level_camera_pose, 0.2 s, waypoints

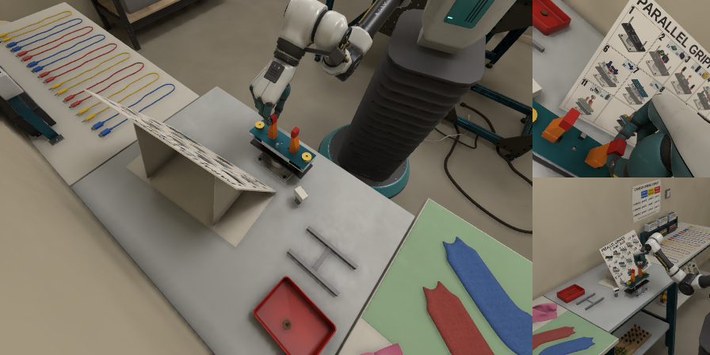R 24 463 440, -1 100 0, -65 -1 -76, 5, tips 15 32 124, 16 60 125, 6 45 63, -10 43 56, -22 42 51. Base. Camera 630, 2 87 50, 100 -2 0
R506616360499600500435499424005t500500500i500500500m500500500r500500500l500500500 B500500500

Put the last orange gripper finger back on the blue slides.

R506616360500600500436500423010t500495500i500505500m500499500r500499500l501500500
